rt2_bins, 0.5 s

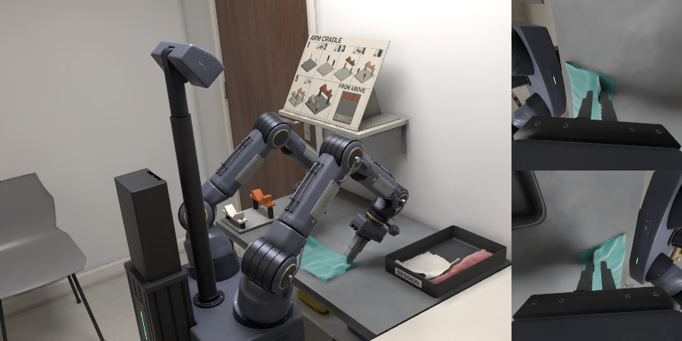R 422 -75 39, -58 23 -78, -80 -2 60, 14. L 412 150 39, -57 -26 -78, 80 0 -59, 14. Base. Camera -540 -1269 913, 46 82 -35, 85 -52 -11

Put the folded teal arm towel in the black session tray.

0 126 130 144 137 104 179 209 134 135 139 91 96 143 192 128 128 128
